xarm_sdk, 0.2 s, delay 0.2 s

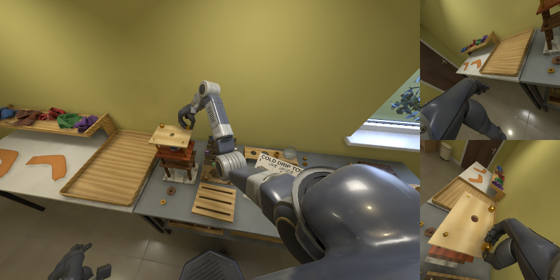R 652 -174 393, 0 -1 -100, 73 68 0, 17, tips 14 30 124, 24 62 125, 5 61 125, -10 43 56, -22 42 51. L 298 296 254, 12 4 -99, -95 -28 -13, 96, tips 15 12 123, 21 -106 124, 4 -106 125, -13 -107 122, -28 -104 102. Base. Head -26 46. Camera 106 -36 861, 63 -30 -72, -44 -90 0
right.set_servo_cartesian([651.5, -174.2, 393.0, -179.9, 0.4, 133.0])
right.set_gripper_position(146)
right.move_thumb(14.0, 30.2, 124.1)
right.move_index(23.6, 62.4, 124.6)
right.move_middle(5.3, 61.0, 124.6)
right.move_ring(-9.9, 42.6, 56.2)
right.move_little(-21.9, 42.0, 50.9)
left.set_servo_cartesian([298.0, 296.3, 253.8, -172.6, -0.1, -73.4])
left.set_gripper_position(850)
left.move_thumb(15.0, 12.0, 123.1)
left.move_index(21.1, -105.7, 124.2)
left.move_middle(4.0, -106.2, 125.3)
left.move_ring(-12.5, -106.9, 121.6)
left.move_little(-28.2, -104.4, 102.2)
base.move(0.0, 0.0, 0.0)
head.move(-25.8, 45.7)

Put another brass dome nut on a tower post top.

right.set_servo_cartesian([651.2, -174.0, 391.2, -179.9, 0.4, 133.1])
right.set_gripper_position(17)
right.move_thumb(14.8, 46.3, 119.1)
right.move_index(22.5, 56.0, 122.8)
right.move_middle(5.3, 51.6, 120.3)
right.move_ring(-10.0, 42.8, 56.0)
right.move_little(-21.5, 42.1, 51.0)
left.set_servo_cartesian([297.8, 296.5, 253.9, -172.5, -0.1, -73.5])
base.move(0.0, -0.1, 0.0)
